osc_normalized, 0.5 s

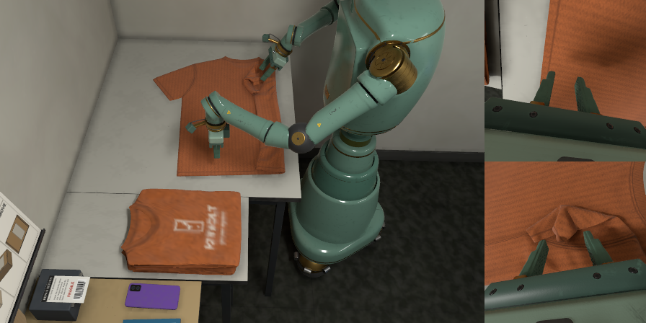R 347 -282 65, 54 0 -84, 1 -100 0, 60. L 541 162 79, 0 -1 -100, 1 -100 1, 34. Base. Camera 520 1232 1255, -4 -65 -76, -100 4 2

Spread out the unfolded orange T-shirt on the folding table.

[-0.226, 0.012, -0.002, 0.000, 0.000, 0.000, -0.10, -0.002, -0.002, 0.000, 0.000, 0.000, 0.000, 0.37, 0.232, -0.009, 0.000]
